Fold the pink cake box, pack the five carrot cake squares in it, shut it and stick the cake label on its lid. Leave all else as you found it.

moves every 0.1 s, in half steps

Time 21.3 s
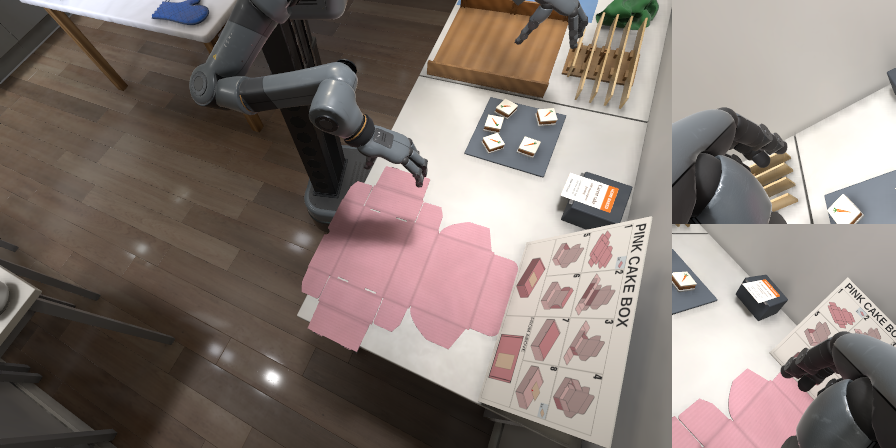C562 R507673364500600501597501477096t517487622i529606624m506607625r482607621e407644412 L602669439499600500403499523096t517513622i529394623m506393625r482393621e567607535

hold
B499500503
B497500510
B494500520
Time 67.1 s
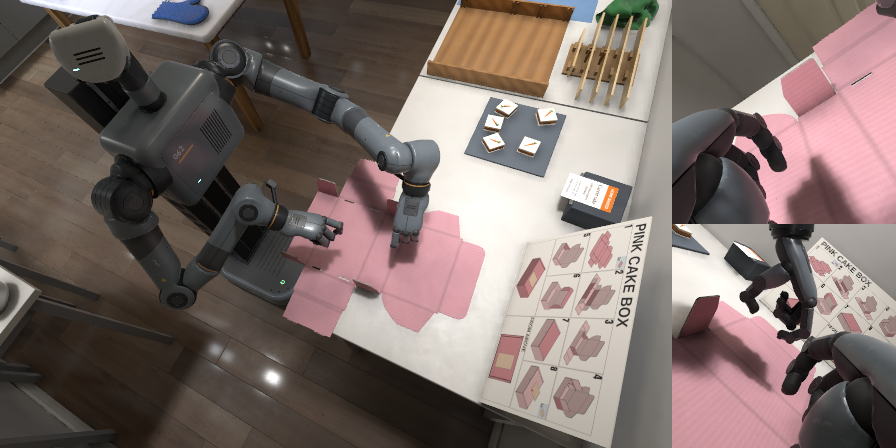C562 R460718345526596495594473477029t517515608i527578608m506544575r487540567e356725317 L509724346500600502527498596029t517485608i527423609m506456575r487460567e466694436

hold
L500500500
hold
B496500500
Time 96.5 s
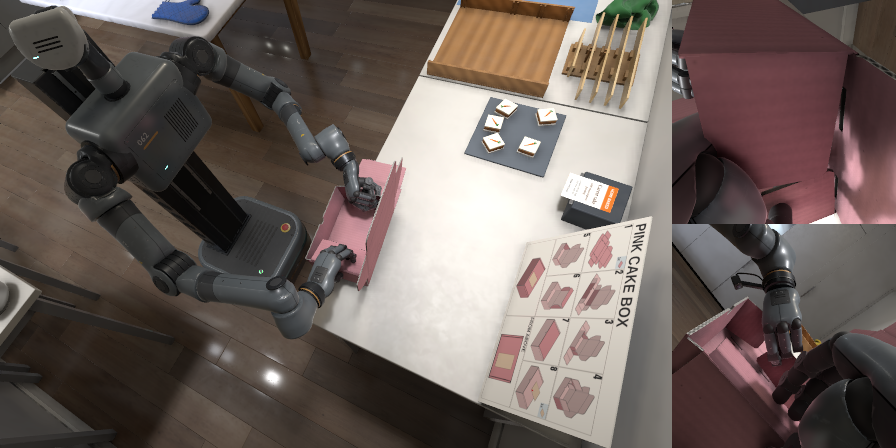C562 R468724327536589527527462588036t517522624i526576624m506572625r486568621e366703320 L495732375583547472531502595000t515465608i524451609m506455563r486457557e413721482

R505508508
R503508502495500501500
hold
hold
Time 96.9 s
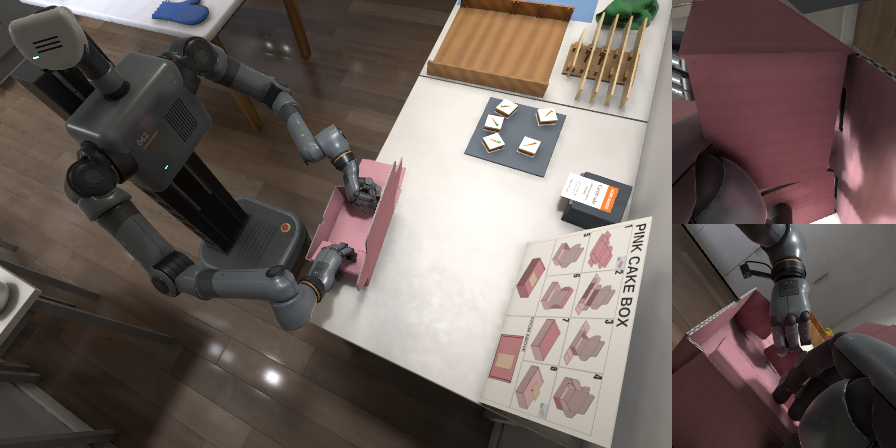C562 R468725328536591522528467590037t517521624i526576624m506572625r486568621e365703320 L495732375583547472531502595000t515465608i524451609m506455563r486457557e413721482

R502506501499500502500
R503510502494502503500
R504516505485504505500
R504518505481506505500
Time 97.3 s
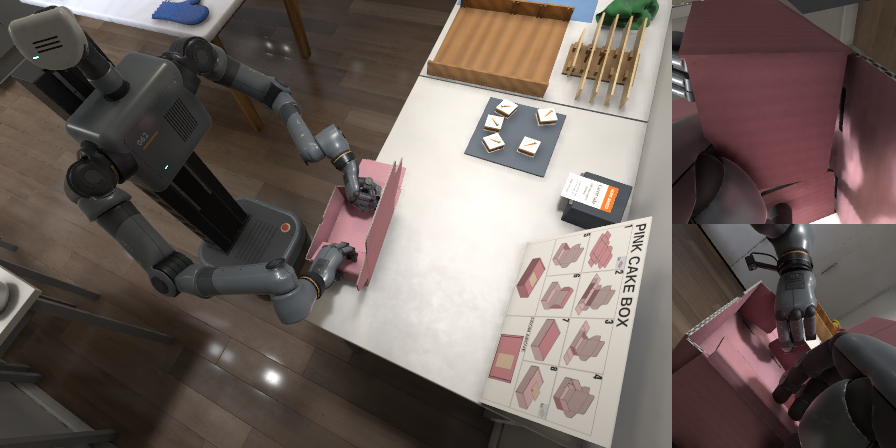C562 R468725328534593515531474591037t517521624i526576624m506572625r486568621e364703320 L495732375583547472531502595000t515465608i524451609m506455563r486457557e413721482

R507520504481506505500
R507524504480506507500
R506528501480506507500 Lt506478485i499519484
R506532501480506507500
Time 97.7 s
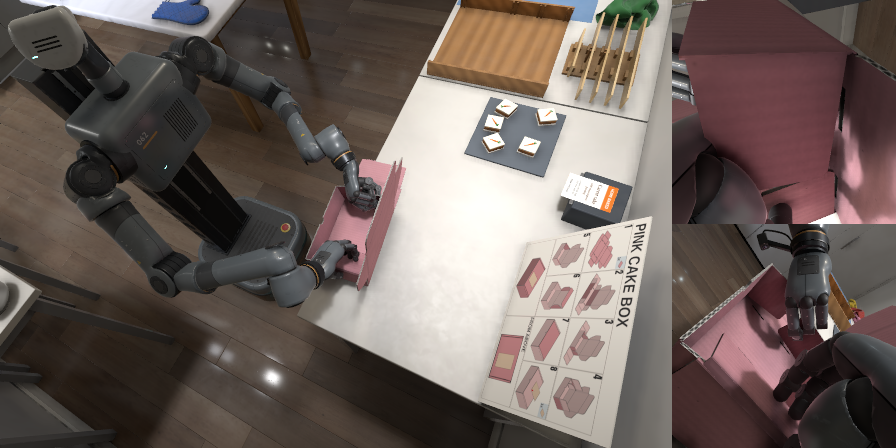C562 R469726329533594501536487593040t517519624i526578624m506573624r486568621e364703319 L495732375583547471531502595000t515465608i524451609m506455563r486457557e414721482

R504504498504498500500 L504504498500500500500
hold
hold
hold
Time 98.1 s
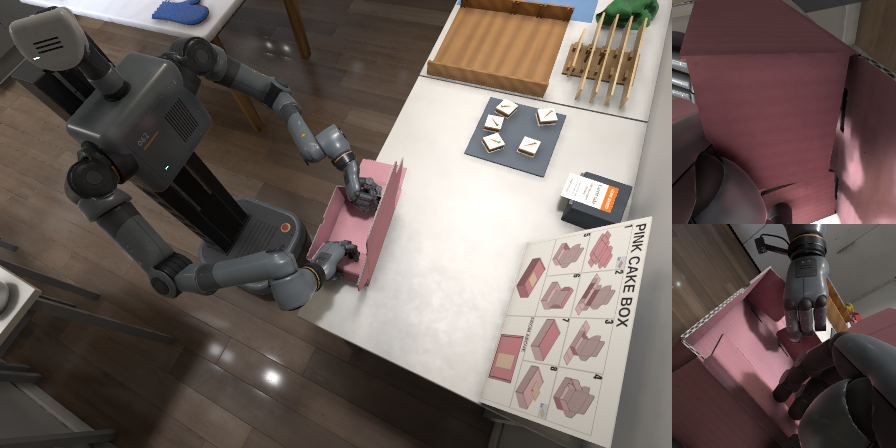C562 R469726328533594505534483592040t517518624i526578625m506573625r486568621e364704319 L496732375583548471531503595000t515465608i524451609m506455563r486457557e414721482

hold
hold
R499500495513496498500
R496498491526494495500
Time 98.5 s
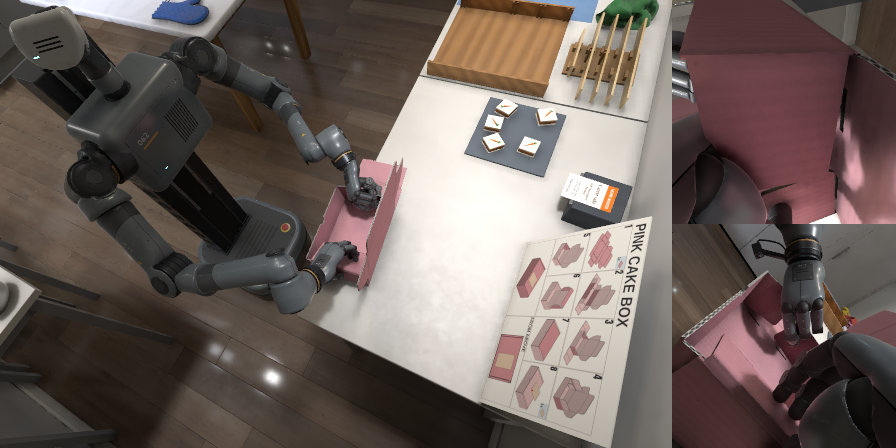C562 R469725328534593511533477592039t517519624i526577625m506573625r486568621e364703319 L496732375583548471531503595000t515465608i524451609m506455563r486457557e414721482

R494496490532492493500
R493496491532492493500
R493496491530492492500
R493496491530492492500
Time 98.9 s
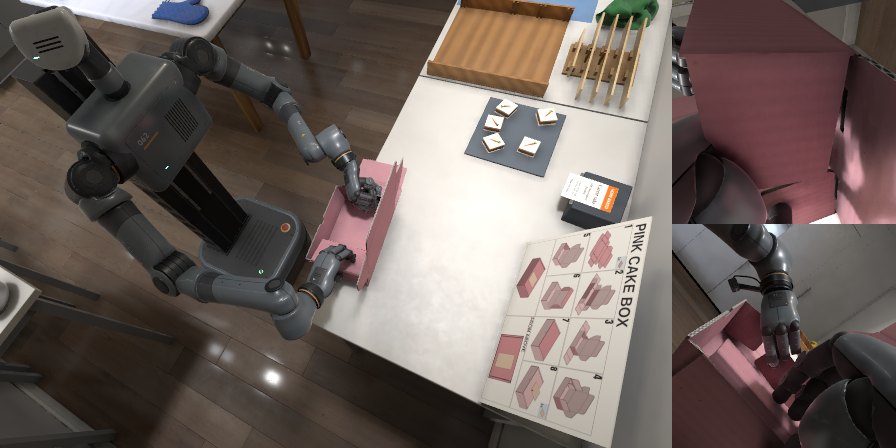C562 R467724327538586534525455585038t517520624i526576625m506572625r486568621e365703320 L496732375583548471531503595000t515465608i524451609m506455563r486457557e414721482

R494496490531492495500 L502504501500500493500
R493496491528492496500 L500504500499500486500
R496498495518494497500 L500504500498500483500
L501506503497500482500
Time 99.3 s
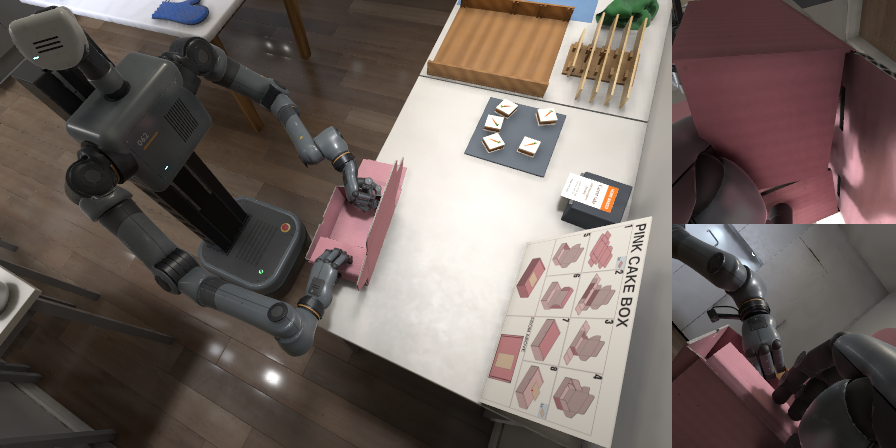C562 R466722326539577550519440578037t517521624i526576624m506572625r486568621e368701321 L496731375586541470531503595000t515465608i524451609m506455563r486457557e412722482

hold
hold
hold
L502518501501500491500
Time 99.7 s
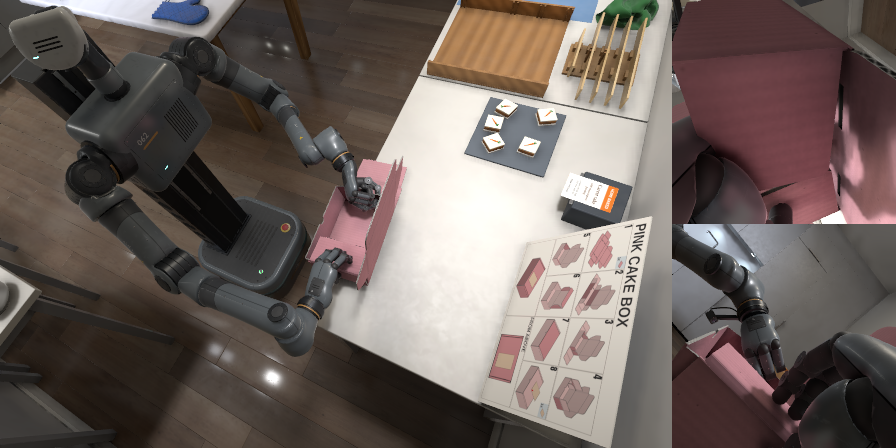C562 R466722326539577550519440578036t517521624i526575624m506573625r486568621e368701321 L496731375587539470531503595000t515465608i524451608m506455563r486457557e411722482

L502522501500500488500
L502528501500500488500
L503532502500500488500
L503534502499500490500
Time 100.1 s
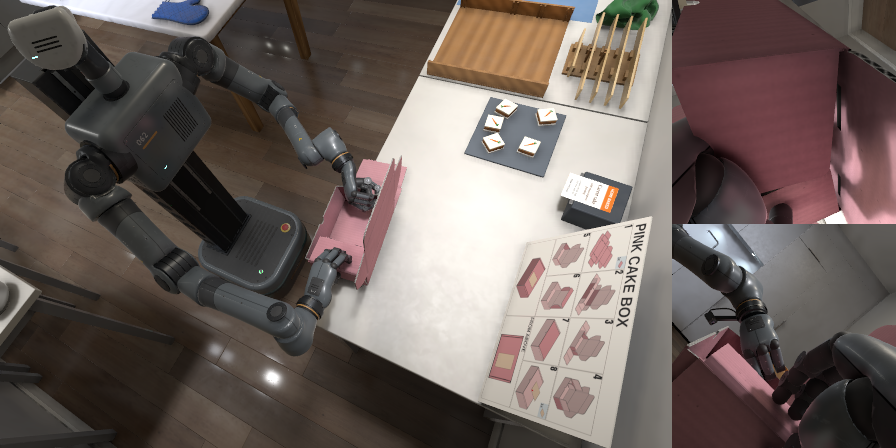C562 R466722326539577550519440578036t517521624i526575624m506573625r486568621e368701321 L495731375588537470532503595000t515465608i524451608m506455563r486457557e410723482

hold
hold
hold
R508506502486504504500 L505530503
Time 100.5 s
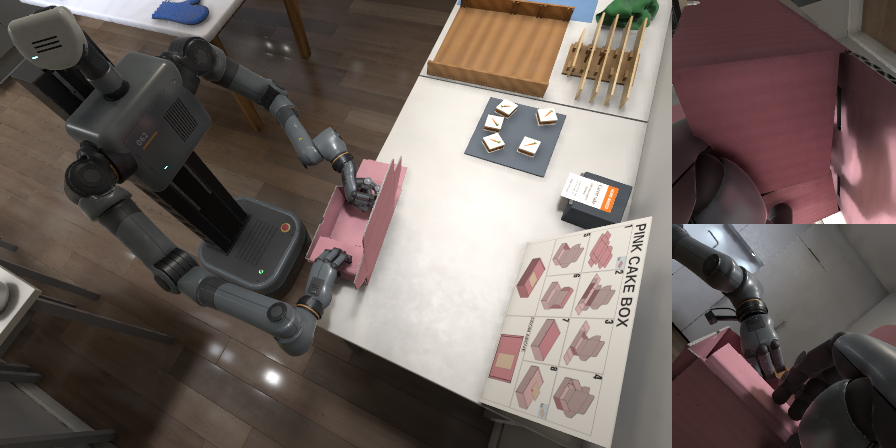C562 R466722326539578549520441578036t517522624i526575624m506573625r486568621e368701321 L495731375587538470532503595000t515465608i524451608m506455563r486457557e410723482

R509508508473508507500 L505526503499500490500
R510510511470508508500 L502524504499500490500
R510510511470508508500 L502522504499500490500
R509512508468508507500 L502518504
